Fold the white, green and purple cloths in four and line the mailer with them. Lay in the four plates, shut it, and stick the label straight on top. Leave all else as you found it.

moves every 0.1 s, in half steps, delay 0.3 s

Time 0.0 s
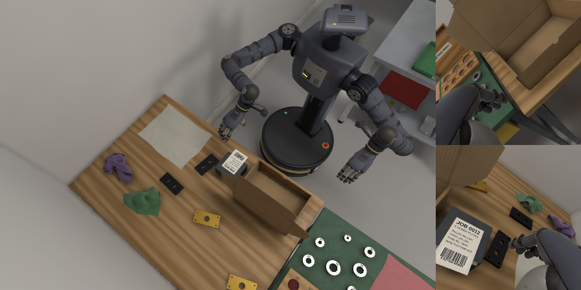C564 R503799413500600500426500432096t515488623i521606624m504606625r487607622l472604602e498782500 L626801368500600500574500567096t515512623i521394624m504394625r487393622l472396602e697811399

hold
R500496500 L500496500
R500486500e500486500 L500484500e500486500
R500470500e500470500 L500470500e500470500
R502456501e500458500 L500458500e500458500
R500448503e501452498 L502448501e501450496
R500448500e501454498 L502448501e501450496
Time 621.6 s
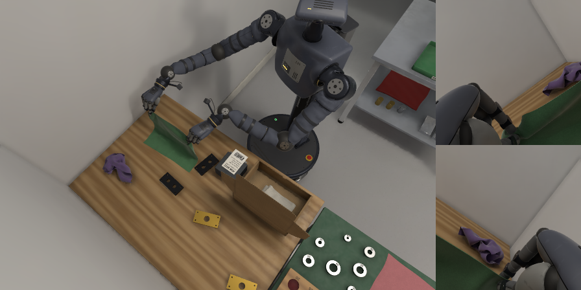C564 R397812449473585454448447433000t514538625i517551626m507545562r490543556l478542551e484797537 L451812408453583472564555554000t515461623i517448624m507455562r490457556l478458551e562806404

R522526527504500495500 L519526527507500495500
R521526525505500497500 L518528528505500497500
R519528527505500497500 L519528527504500495500
R521528525505500497500 L521530525504500495500
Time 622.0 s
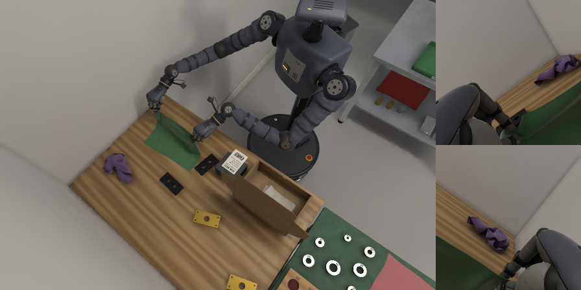C564 R402818455476587457447451431000t514538625i517551626m507545562r490543556l478542551e487800543 L455818414455586475565550557000t515461623i517448624m507455562r490457556l478458551e565809406

R521528525505500497500 L521530525504500498500
R522528524504498495500 L522530527504500498500
R522528524504498495500 L521528525504500495500
R521528525 L518530525504500495500e512510508
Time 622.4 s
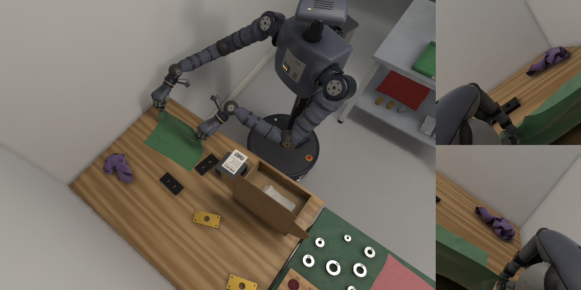C564 R407825461478589461445455429000t514538625i517551626m507545562r490543556l478542551e490801549 L460824420458588478567547558000t515461623i517448624m507455562r490457556l478458551e568813409

R521530525501500498500e515502531 L519530527e514510509
R522530527501500498500 L522530527e517512511
R522528529 L522526529
R520526530 L522526529
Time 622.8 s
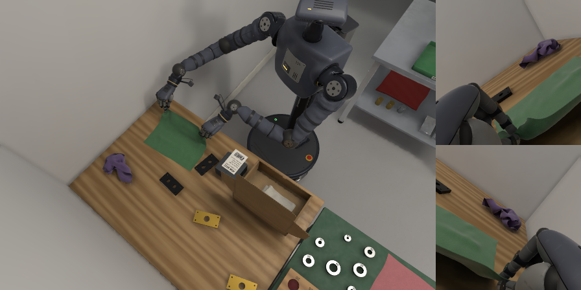C564 R411831467480591463445458428000t514538625i517551626m507545562r490543556l478542551e493802555 L464831426459589481568543560000t515461623i517448624m507455562r490457556l478458551e571815412

R520524530 L521524528
R519522527 L519524527
R516516519 L514516520
R508510512 L509510511
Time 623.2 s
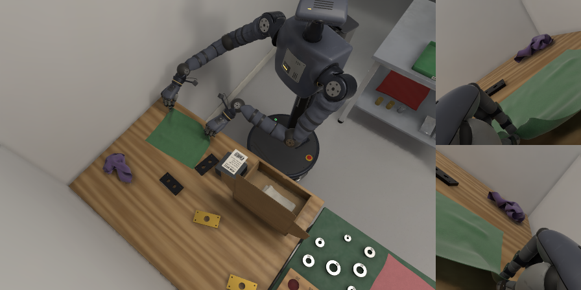C564 R416837473481591463445459428000t514538625i517551626m507545562r490543556l478542551e498803561 L469837432460589481567543560000t515461623i517448624m507455562r490457556l478458551e574818415

L505506504
hold
R501500498 L500500500
hold
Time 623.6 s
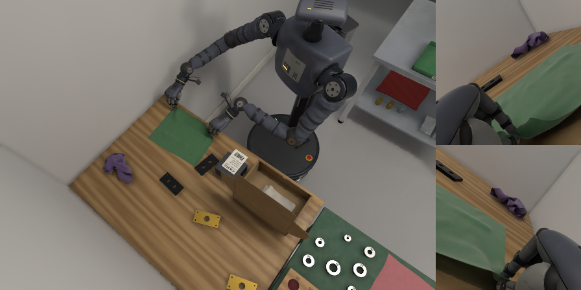C564 R419840477481591463445459428000t514538625i517551626m507545562r490543556l478542551e500803564 L472840436460589481567543560000t515461623i517448624m507455562r490457556l478458551e576820416

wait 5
Rt503516494i503486494m500500502r500500501l500500501 Lt501490497i501509496m500501502r500501501l501500501
Rt502503498i501500499m500499506r500498504l501499503 Lt501502500i500497500m500503504r501502503l501501504
Rt500491499i497513500m500497508r500498508l501498507 Lt500512501i499486501m500501509r500501505l501502506
Rt499487500i496516500m499500507r500499505l500499505 Lt500515501i499484501m500500509r500502508l500501503
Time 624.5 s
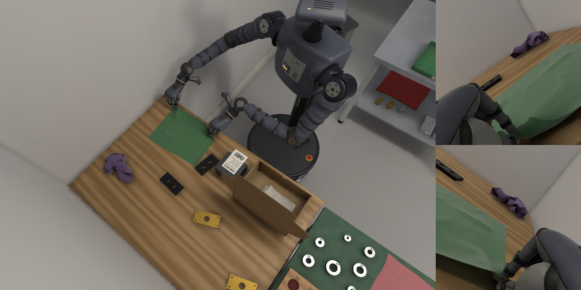C564 R419840476481591463445459428000t514538625i517551626m507545562r490543556l478542551e500803564 L472840436460589481568543560000t515461623i517448624m507455562r490457556l478458551e576820416

Rt500487500i497515500m499500506r500500502l500499502 Lt500513501l500500502
Rt500494500i499506500m500500502r500500502l500500502 Lt500506500r500501503l500500502
Rm500500502 Lt500502500m500500501r500500501
Rl500500502 Lr500500501
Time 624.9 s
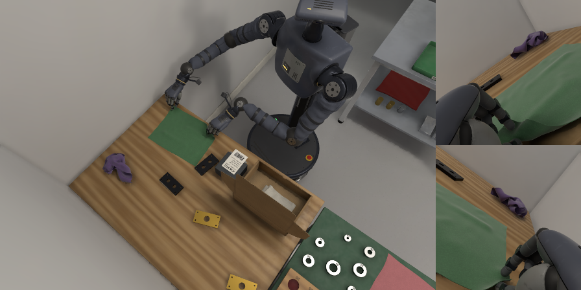C564 R419840476481591463445459428010t515529625i516564626m506544571r490541563l478540557e500803564 L472840436460589481568543560013t515472624i516434625m507456572r490460564l478460556e576820416

Rr500500502 Ll501500501
Rr500499501
hold
Ll500501501
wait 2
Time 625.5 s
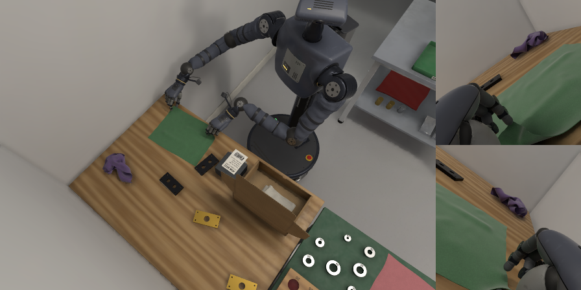C564 R419840476481591463445459428015t515526624i515568626m506544574r490540566l478539559e500803564 L472840436460589481568543560018t515476624i516431625m507456574r490460566l478461559e576820416

R500496506 L502496501
R502494510503500500500 L505490504503500500500
R504486517505500497500 L510480506504500498500
R507480519507500495500 L512474508505500497500
R506474515507500495500 L509470505508500494500e491494495
R503472505508498494500 L503466503508502491500
R501468498510494495500 L500464500508502491500
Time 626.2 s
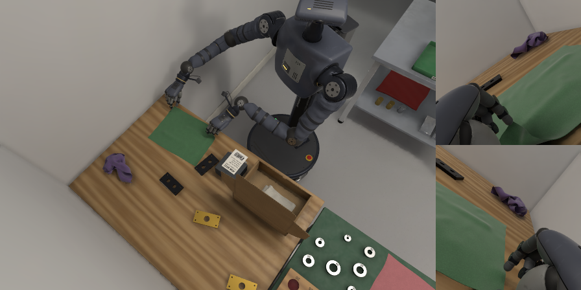C564 R419838479482592465444462427015t515526624i515568626m506544574r490540566l478539559e500800567 L473837437460590482568542560018t515476624i516431625m507456574r490460566l478461559e576820417

R504466495512492495500 L500466500508502491500
R507464495514490493500 L500464500508504488500
R506460492514488493500 L497464500507506485500e468478486
R509460489514486493500 L496464502509506484500e459468474
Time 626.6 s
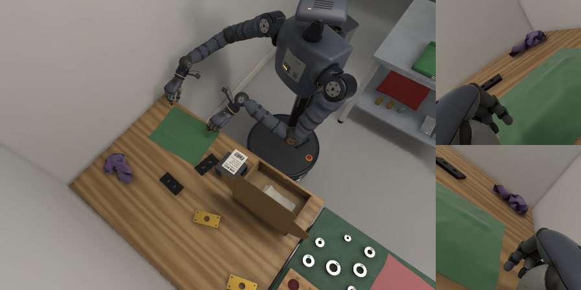C564 R420832480487595471445469423015t515526624i515568626m506544574r490540566l478539559e496796568 L474830437466593488571534562018t515476624i516431625m507456574r490460566l478461559e573818416

R512460489514486493500 L496468499507506485500e460466469
R511470491512488495500 L498476499506504487500e469472474
R508480494508492496500 L500484500505502491500e480480483
L500492500e491490492
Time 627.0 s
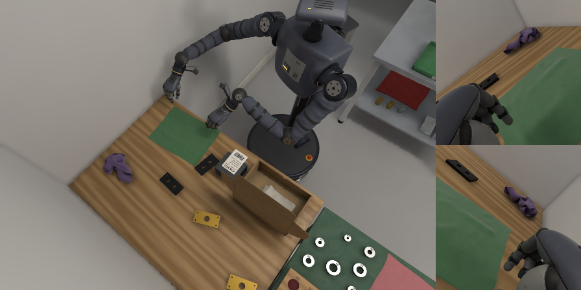C564 R422824479494598480451480415015t515526624i515568626m506544574r490540566l478539559e490791565 L474823438476597495576522561018t515476624i516431625m507456574r490460566l478461559e565812412

R501498498
hold
hold
hold
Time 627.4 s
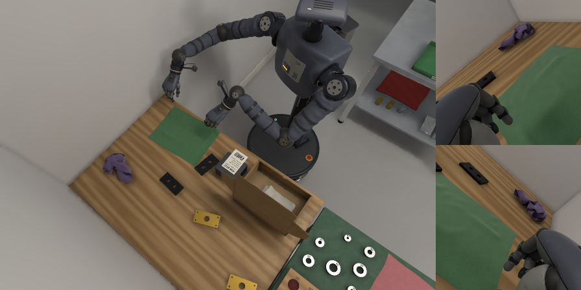C564 R424820478497599485454485412015t515526624i515568626m506544574r490540566l478539559e488790564 L474820438481598498578517560018t515476624i516431625m507456574r490460566l478461559e563809410

R500500497 L503500497 B500500499
R500500494 L501500496 B500500497
R501498493500498500500 L501500496 B500500495
R502498491 L502500494500498500500 B500500493
R502500488500498500500 L504500493 B500500491
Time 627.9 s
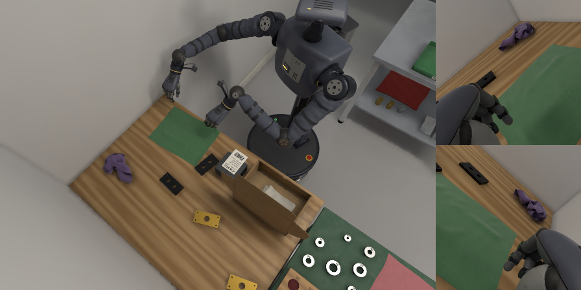C564 R424820478497599485454485412015t515526624i515568626m506544574r490540566l478539559e488790564 L474820438481598498578517560018t515476624i516431625m507456574r490460566l478461559e563810410

R502500486500498500500 L506500490500498500500 B500500488
R503500481500496500500 L506500487500496500500 B500500486
R502500476500496500500 L509500484500496500500 B500500485
R502500470500496500500 L510498479500494500500 B500500484
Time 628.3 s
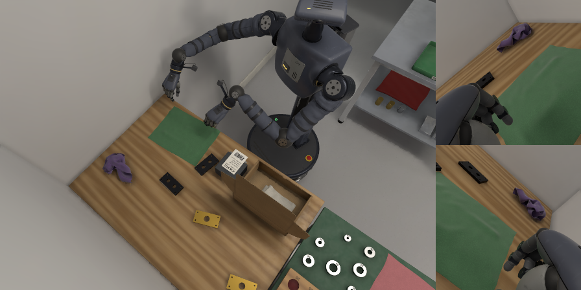C564 R424820480497599485453485413015t515526624i515568626m506544574r490540566l478539559e489791565 L473820439481598498579517559018t515476624i516431625m507456574r490460566l478461559e561810410

R503500466500494500500 L511500475500494500500 B500500482
R503498463500494500500 L512500473500494500500 B500500481
R505500460500492500500 L513500472500494500500 B500500480
R505500457500492500500 L513498469500492500500 B500500479
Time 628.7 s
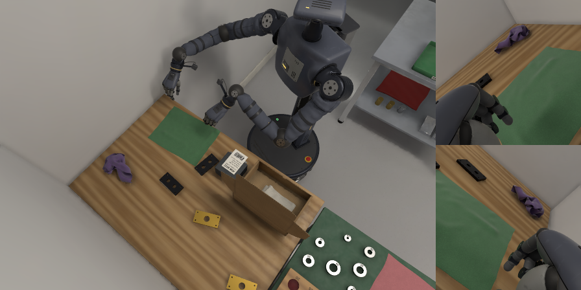C564 R423820482496599485452485413015t515526624i515568626m506544574r490540566l478539559e491792565 L473820441481598499580517558018t515476624i516431625m507456574r490460566l478461559e559811409

R503500453500492500500 L516500466498492499500 B500500477
R503498450500492500500 L516500466498492499500 B500500477
R504500449500492500500 L517500465500492500500e514500478 B500500476
R505500447500492500500 L517500462500490500500 B500500476
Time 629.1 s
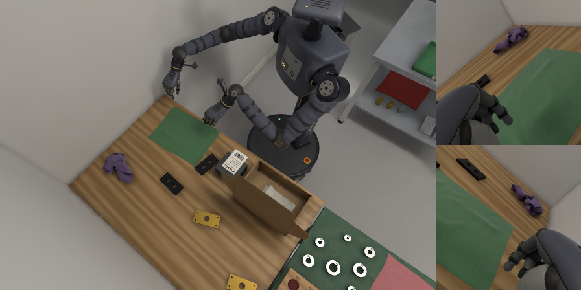C564 R423820484497599485452485414015t515526624i515568626m506544574r490540566l478539559e492793564 L472820442481598499580517557018t515476624i516431625m507456574r490460566l478461559e557811409

R504498446500492500500 L517500462500490500500 B500500476
R505498444500490500500 L517500462500490500500 B500500476
R504500443499490502500 L518500460500490500500 B500500476
R504500446499490502500 L518500460500490500500 B500500476
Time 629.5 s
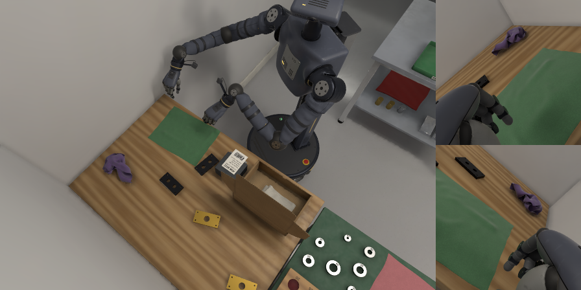C564 R423820484497599485451486414015t515526624i515568626m506544574r490540566l478539559e494793562 L472820442481598499581517557018t515476624i516431625m507456574r490460566l478461559e554812407

R505498444500490500500 L518500460500490500500 B500500477
R505500444500492500500 L517500462500492500500 B500500478
R504500446500492500500 L517500462500492500500e515498476 B500500479
R504500449500492500500 L515500463498492499500 B500500479
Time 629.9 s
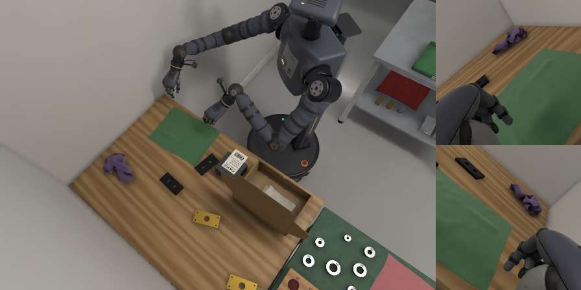C564 R424820485497599485451485414015t515526624i515568626m506544574r490540566l478539559e496793561 L472820442480598499580517557018t515476624i516431625m507456574r490460566l478461559e552813406

R503498450500492500500 L516500466498492499500 B500500480
R503500453500492500500 L516500469500492500500 B500500482
R503500456499492502500 L514498468500492500500 B500500484
R505500457499492502500 L513500469500492500500 B500500486
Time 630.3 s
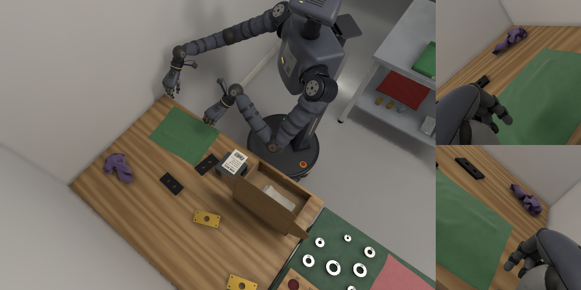C564 R424820484497599485451485414015t515526624i515568626m506544574r490540566l478539559e497792558 L472820442481598498581517557018t515476624i516431625m507456574r490460566l478461559e550813403

R504498459500494500500 L513500472500492500500 B500500487
R501498464500494500500 L511500475500494500500 B500500489
R502500470500494500500 L510500479500496500500 B500500491
R503500474500496500500 L510500482500496500500 B500500493
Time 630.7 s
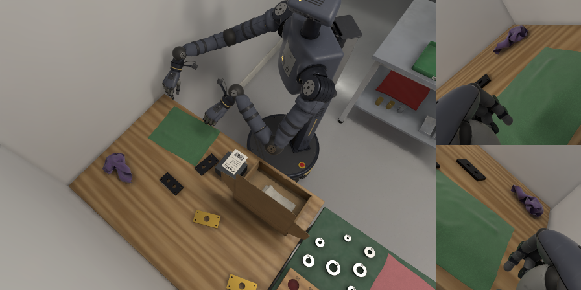C564 R424820482497599485452485413015t515526624i515568626m506544574r490540566l478539559e498791556 L473820441481598498580517558018t515476624i516431625m507456574r490460566l478461559e550814402

R502498479 L507500485500496500500 B500500495
R501500483500498500500 L505500488500496500500 B500500497
R500500487500496500500 L503500490
R501500490 L504500493500498500500
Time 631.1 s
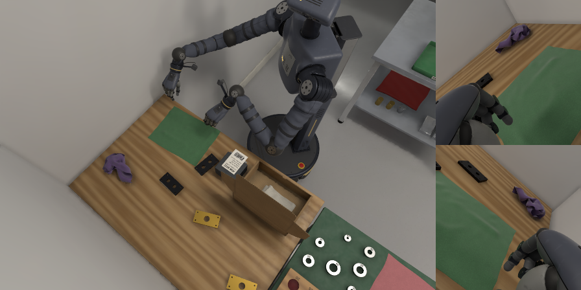C564 R424820480497599485453485413015t515526624i515568626m506544574r490540566l478539559e498791554 L473820439480598498579517559018t515476624i516431625m507456574r490460566l478461559e550814401

R502500491 L502500494e499496492
R502500494
L501498498
hold
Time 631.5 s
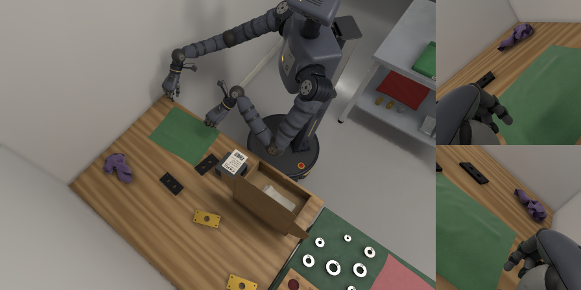C564 R424820478497599485454485412015t515526624i515568626m506544574r490540566l478539559e498790552 L474820438481598498578517560018t515476624i516431625m507456574r490460566l478461559e551814400

hold
R501500498500504500500t500499500i500501500 L497500497500502500500t500502500i500498500
R505498497500508497500t500491500i500509500 L492500494498506499500t500510500i500489500
R511498493501516496500t500488500i500512500 L486498486497512497500
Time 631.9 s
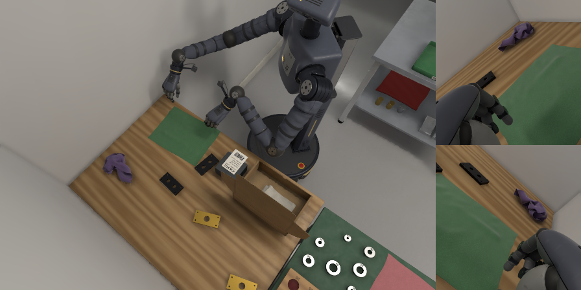C564 R424820478497599485454485412015t515526624i515568626m506544574r490540566l478539559e498790552 L474820438481598498578517560018t515476624i516431625m507456574r490460566l478461559e551813399

R513500490501524496500 L478498479497518495500
R515502489500528494500 L475500477497520495500t500503500
R516502487500528494500 L474502475498522496500
R517502489498528496500 L472502477498522496500
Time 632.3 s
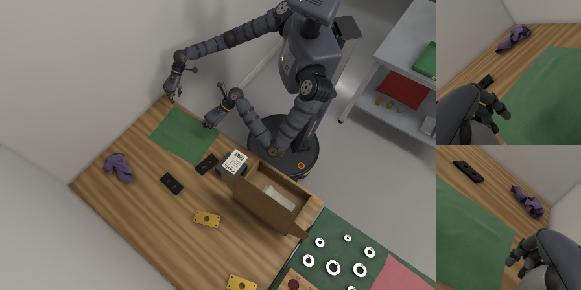C564 R426820476498599485444487418031t515515625i515579626m506544574r490540566l478539559e499792552 L471820435483598498584516553032t515485624i516420625m507456574r490460566l478461559e550811396

R516502487497528495500 L471500478495522496500
R517504489498528493500 L471500481495522496500
R517502489500528494500 L470500483498522496500
R517504489498528496500 L470500480498520496500
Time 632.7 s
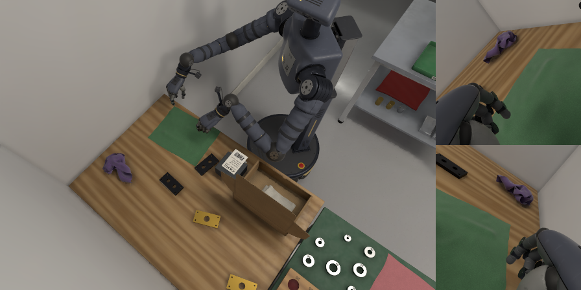C564 R429821474499599484428488432033t515514624i515580626m506544574r490540566l478539559e501796552 L465820430486599498591514538034t515486624i516420625m507456574r490460566l478461559e550808390

R516504487497526495500 L471500481497520497500
R517504489497526495500 L470502483497522497500
R516502487497528495500 L470504483498522496500
R516502487497528495500 L470502483498520496500
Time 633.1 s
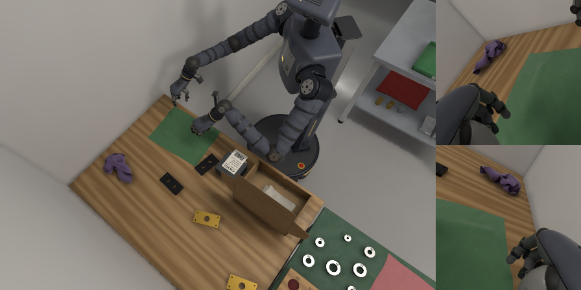C564 R433821471499598482415490449033t515514624i515580626m506544574r490540566l478539559e504799550 L459820426489599497597512523034t515487624i516420625m507456574r490460566l478461559e548804386

R517504489497528495500 L470502483497520497500
R517506489495528496500 L468502486497522497500
R517506489495530496500 L465504486498522496500
R517506486495532496500e506506484 L462504486498524496500
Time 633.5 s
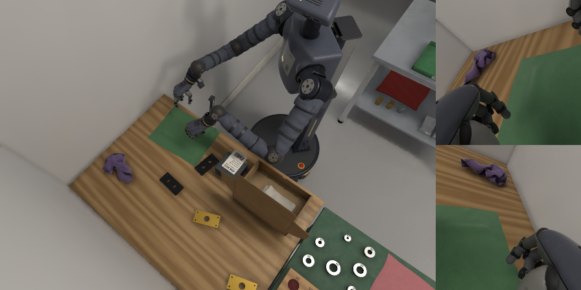C564 R436822468499598480406493468033t515514624i515580626m506544574r490540566l478539559e507803546 L452821422491600497599509507034t515487624i516420625m507456574r490460566l478461559e545800384

R517506486493534496500e501500490 L460506485498526496500
R519508484493534496500e507506482 L456506487498526499500
R521508484493536496500 L455508488498526499500
R521510484491536498500 L455510491498528496500
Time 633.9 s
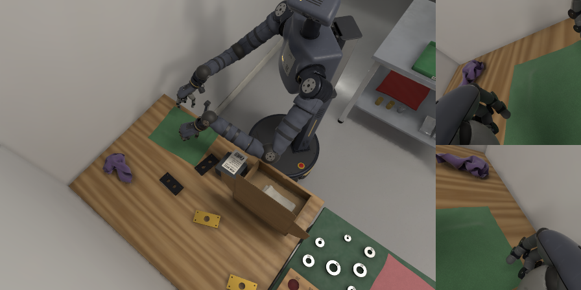C564 R440823465497597476401494492033t515514624i515580626m506544574r490540566l478539559e509805543 L444822419494600496599505488034t515487624i516420625m507456574r490460566l478461559e540796384

R520510483491536498500 L455510491498528496500
R519512484491534498500 L457512492497526497500
R519514484491532498500 L458516494498524499500
R517514486493528499500 L463516495498520499500
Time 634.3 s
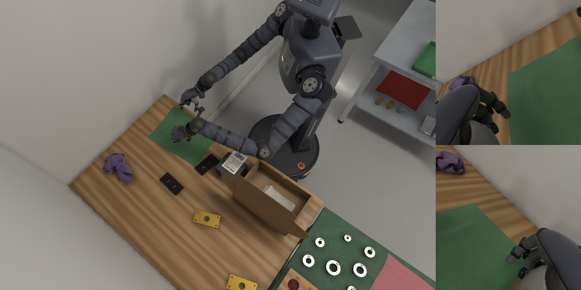C564 R444825461491595471402497519033t515514624i515580626m506544574r490540566l478539559e513808536 L434824417496600496595502468034t515487624i516420625m507456574r490460566l478461559e533791387

R514514486493524499500 L468516494498518499500
R512516489494520498500e507502485 L475518495498516499500
R509520492496516499500e500500494 L480520496498512499500
R505522497497510500500e499500502 L486524498
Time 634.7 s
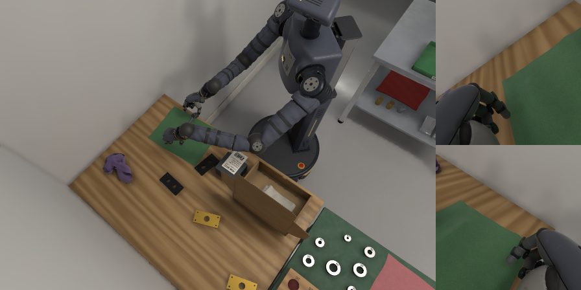C564 R447828458485593467408499539033t515514624i515580626m506544574r490540566l478539559e518811529 L426828416498600496588500453034t515487624i516420625m507456574r490460566l478461559e525786393

R503528500500506500500e498500506 L494530500500504500500
R502538501500502500500 L499540502
R500548500 L500548500
R499542502 L502542501
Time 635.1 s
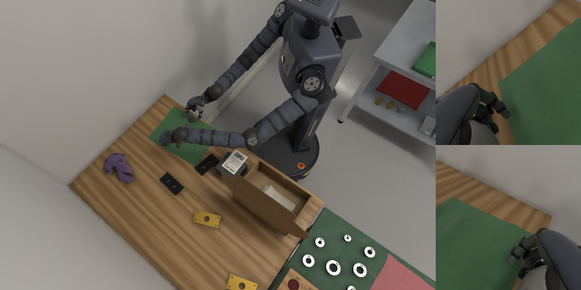C564 R449833457483593467412501548033t515514624i515580626m506544574r490540566l478539559e517811529 L423833416498600495585499448034t515487624i516420625m507456574r490460566l478461559e522785397

R499526502 L502526501
R502512501 L500512500
hold
R500500500
